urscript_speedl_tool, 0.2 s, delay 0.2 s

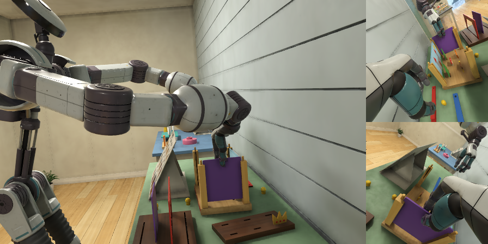R 124 286 1104, -3 100 5, -16 -6 99, 0, tips 21 47 153, 29 68 154, 6 65 154. L 169 248 1530, 4 99 -13, -35 14 93, 44, tips 21 -25 153, 29 -90 154, 6 -90 154. Base. Camera 1252, -1 11 99, 100 9 0

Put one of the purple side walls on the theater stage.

speedl(in_tool([0.002, 0.000, 0.027, 0.00, 0.00, 0.00]), a=5) # right
rq_move(255) # right
set_thumb([0.000, 0.000, 0.000]) # right
set_index([0.000, 0.000, 0.000]) # right
set_middle([0.000, 0.000, 0.000]) # right
speedl(in_tool([0.000, 0.000, 0.000, 0.00, 0.00, 0.00]), a=5) # left
rq_move(160) # left
set_thumb([0.000, 0.000, 0.000]) # left
set_index([0.000, 0.000, 0.000]) # left
set_middle([0.000, 0.000, 0.000]) # left
set_base([0.000, 0.000, 0.00])
